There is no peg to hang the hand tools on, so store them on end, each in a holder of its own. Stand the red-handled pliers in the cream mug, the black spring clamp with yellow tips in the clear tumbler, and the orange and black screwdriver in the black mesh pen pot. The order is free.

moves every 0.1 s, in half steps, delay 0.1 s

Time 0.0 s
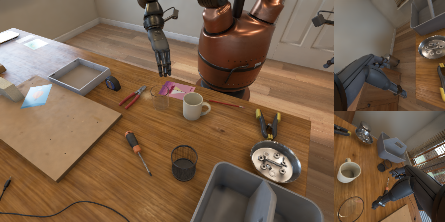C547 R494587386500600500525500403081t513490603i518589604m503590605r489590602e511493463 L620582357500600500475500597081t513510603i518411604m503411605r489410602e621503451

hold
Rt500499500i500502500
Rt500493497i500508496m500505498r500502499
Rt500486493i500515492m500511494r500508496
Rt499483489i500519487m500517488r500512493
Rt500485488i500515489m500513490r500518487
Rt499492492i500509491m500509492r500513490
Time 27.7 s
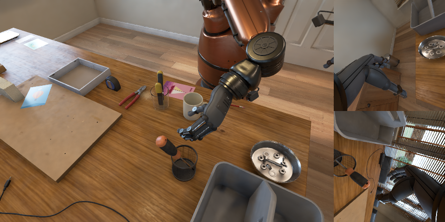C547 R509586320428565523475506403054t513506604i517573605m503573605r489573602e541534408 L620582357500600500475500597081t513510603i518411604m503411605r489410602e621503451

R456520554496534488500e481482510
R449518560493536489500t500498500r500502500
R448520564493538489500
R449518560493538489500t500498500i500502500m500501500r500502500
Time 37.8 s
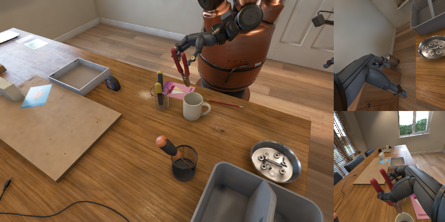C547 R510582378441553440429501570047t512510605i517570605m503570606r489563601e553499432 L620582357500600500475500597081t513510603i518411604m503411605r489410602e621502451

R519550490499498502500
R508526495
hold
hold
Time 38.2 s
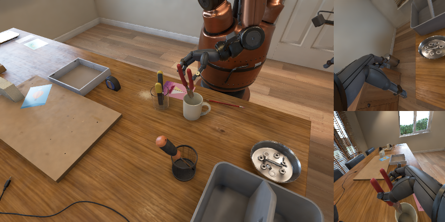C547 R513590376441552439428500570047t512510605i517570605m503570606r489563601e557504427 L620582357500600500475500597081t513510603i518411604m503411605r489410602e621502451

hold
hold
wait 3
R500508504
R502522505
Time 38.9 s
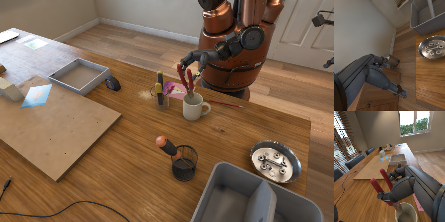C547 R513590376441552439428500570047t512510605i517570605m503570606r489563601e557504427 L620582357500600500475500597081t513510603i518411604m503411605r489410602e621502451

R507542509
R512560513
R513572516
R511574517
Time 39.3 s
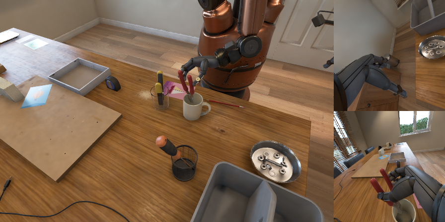C547 R514598378441552439428500570047t512510605i517570605m503570606r489563601e560509423 L620582357500600500475500597081t513510603i518411604m503411605r489410602e621502451

R508564514
R507552509
R507534505
R504518501
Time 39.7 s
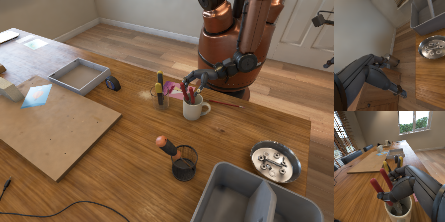C547 R516613380441552439428500570047t512510605i517570605m503570606r489563601e565520416 L620582357500600500475500597081t513510603i518411604m503411605r489410602e621502451

hold
R499500502
hold
hold
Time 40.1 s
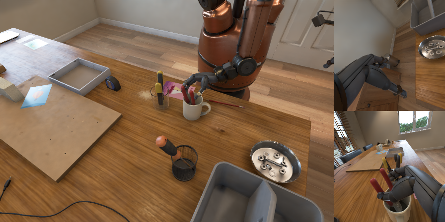C547 R517615381441552439428500570047t512510605i517570605m503570606r489563601e566522415 L620582357500600500475500597081t513510603i518411604m503411605r489410602e621502451

Rt503524495i500484498m500491498r500499501
Rt501508500i500495500m500497500r500499500
Rt500499500i500501500m500501500r500501500
Rt500497500i500503500m500503500r500504500
Rt500496500i500505500m500505500r500506500
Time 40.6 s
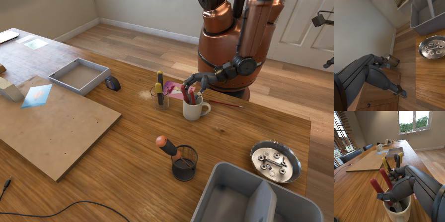C547 R517615381441553439428500570050t512508605i517571606m503570606r489563602e566522415 L620582357500600500475500597081t513510603i518411604m503411605r489410602e621502451

Rt501485499i500513500m500514499r500516501
Rt501488500i500510500m500510500r500516500
Rt501493499i500504499r500512500
R502498501
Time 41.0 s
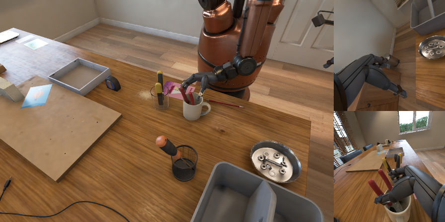C547 R517615381441552439428500570073t512497605i517583606m503581605r489577603e566522415 L620582357500600500475500597081t513510603i518411604m503411605r489410602e621502451

R503492503t500502500m500499500
R507482509
R513468516
R521458523t500499500i500501500m500501499r500501500
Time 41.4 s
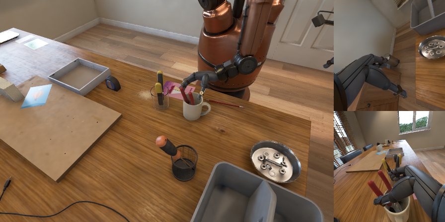C547 R518613382441552439428500570072t513497604i517581605m503582606r489582602e566518417 L620582357500600500475500597081t513510603i518411604m503411605r489410602e621503451

R524446526
R525436529t500496500i500503501m500504500r500504500
R526426527i500503500
R526416521t500496499i500504499m500505500r500505500
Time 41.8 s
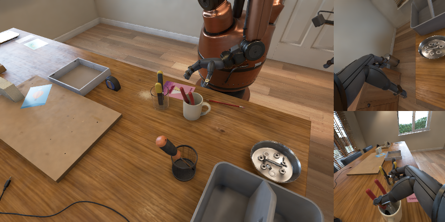C547 R523600388441553439428500570078t513494604i517585605m503584605r489584602e564506427 L620582357500600500475500597081t513510603i518411604m503411605r489410602e621503451

R523414519t500497499i500503499r500504500
R518422520t500497499m500504500r500504500
R513442516
R508464512
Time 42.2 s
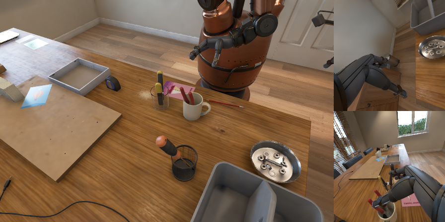C547 R528583392441553439428501570081t513490603i517587605m503589605r489590602e559495438 L620582357500600500475500597081t513510603i518411604m503411605r489410602e621502451

R505482504
Ri500501500
hold
hold
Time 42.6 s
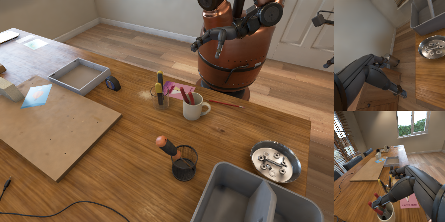C547 R529579393441553439428500570081t513490603i517588604m503590605r489590602e558494440 L620582357500600500475500597081t513510603i518411604m503411605r489410602e621503451

hold
hold
R500500500
hold
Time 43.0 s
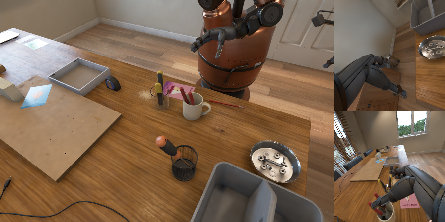C547 R529579393441552439428500570081t513490603i517589604m503590605r489590602e558494440 L620582357500600500475500597081t513510603i518411604m503411605r489410602e621502451

hold
hold
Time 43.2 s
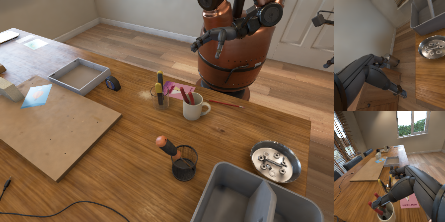C547 R529579393441552439428500570081t513490603i517589604m503590605r489590602e558494439 L620582357500600500475500597081t513510603i518411604m503411605r489410602e621502451

R500500500
done
